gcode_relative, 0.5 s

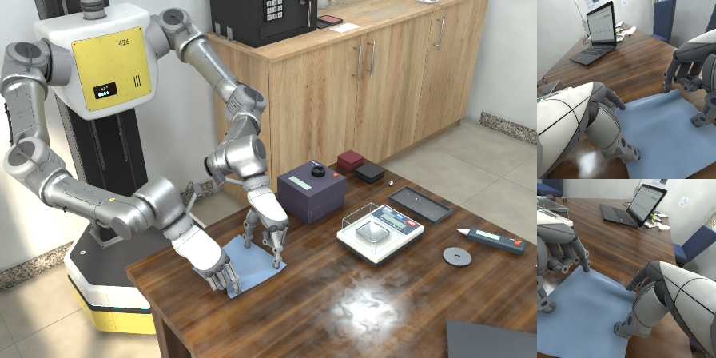R 845 -130 767, -3 28 -96, 100 4 -2, 43, tips 12 11 134, 16 93 135, 7 47 80, -11 43 71. L 833 -19 766, 2 -28 -96, -99 -12 2, 54, tips 11 -5 134, 16 -102 135, 6 -48 80, -11 -43 71. Camera 1547 -550 1555, -66 52 -55, 63 77 -3

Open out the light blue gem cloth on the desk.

T1 G91 G1 X-4.2 Y-0.7 Z2.0 A0.3 B-0.2 C-0.8 S68.6
T1 M100 (thumb) -2.3 -17.6 -0.3
T1 M100 (index) 0.4 16.6 -1.6
T2 G91 G1 X0.6 Y1.2 Z1.4 A0.3 B0.0 C1.0 S60.2
T2 M100 (thumb) -0.8 2.5 -0.9
T2 M100 (index) 0.5 0.1 0.0
